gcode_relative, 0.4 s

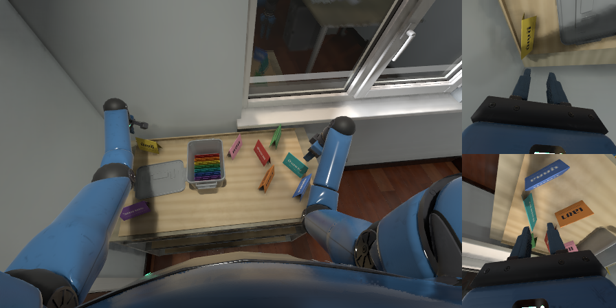R 505 -413 243, 14 10 -99, -57 82 0, 34. L 722 396 245, 22 24 -94, -92 38 -12, 34. Base. Camera 101 -9 957, 54 -7 -84, -13 -99 0

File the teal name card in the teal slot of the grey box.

M100 (base) 44.8 0.6 -0.8
